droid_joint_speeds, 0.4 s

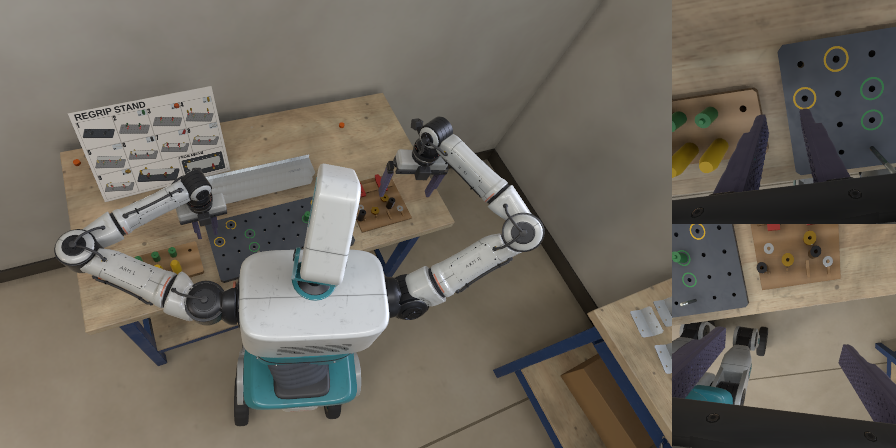R joints -16 132 40 104 -47 94 -143, 372 -292 294, 0 0 -100, 0 -100 0, 128. L joints 99 69 -93 128 96 -93 75, 350 278 90, 0 0 -100, 28 -96 0, 36. Torso joints 355. Base. Camera -295 123 1328, 47 -17 -87, -8 -99 15

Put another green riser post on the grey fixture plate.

[0.00, 0.00, 0.00, 0.00, 0.00, 0.00, 0.00, 0.00, -0.04, 0.64, 0.06, 0.03, -0.06, -0.09, -0.60, 0.72, 0.000, 0.000, 0.000, 0.000]
